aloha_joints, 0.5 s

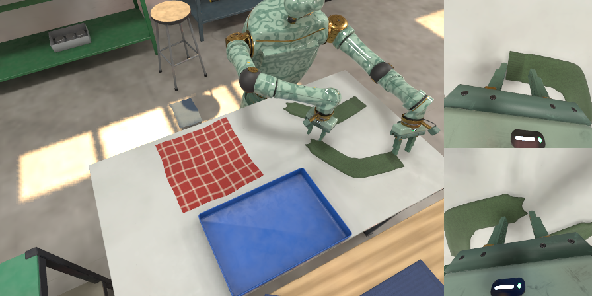R joints 120 11 -101 77 -108 100 -90, 591 -24 72, 3 2 -100, -84 -54 -3, 46. L joints 91 24 -43 59 84 -113 55, 755 272 73, 36 -2 -93, -2 -100 1, 46. Torso joints 162. Base. Camera 1179 -546 992, -56 11 -82, 24 97 -4
[1.584, 0.419, -0.756, 1.025, 1.472, -1.965, 0.958, 0.42, 2.102, 0.195, -1.765, 1.347, -1.877, 1.743, -1.562, 0.42, 0.162, 0.000, 0.000, 0.000]

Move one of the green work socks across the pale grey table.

[1.493, 0.435, -0.763, 1.041, 1.396, -1.850, 0.910, 0.42, 2.003, 0.179, -1.793, 1.331, -1.917, 1.651, -1.525, 0.42, 0.162, 0.000, 0.000, 0.000]
